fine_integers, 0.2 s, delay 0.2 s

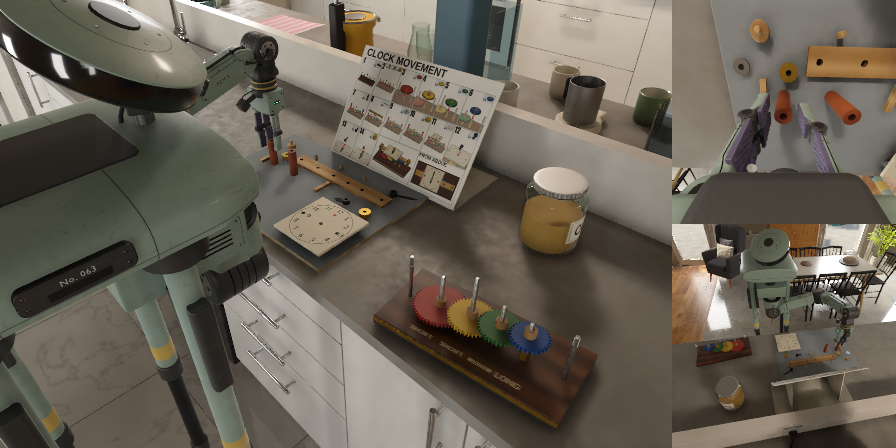R 597 391 79, 0 0 -100, 7 -100 0, 35. Base. Camera -66 -660 719, 51 62 -60, 75 -66 -5
59716,39135,7874,31389,1070,6,3534,0,0,0

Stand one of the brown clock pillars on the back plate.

59591,39154,5732,31390,1076,17,3536,-22,-2,3
